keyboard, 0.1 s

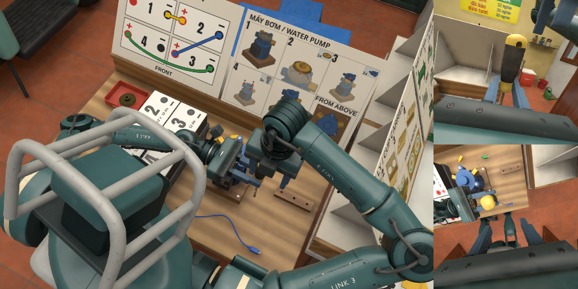R 136 782 405, 0 100 0, 88 0 -47, 61. L 134 901 462, 88 0 -47, -47 1 -88, 26. Base. Camera 1163, 3 85 52, 100 -3 0

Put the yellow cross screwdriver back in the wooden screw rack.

R> d4 s11 z7 L> x26
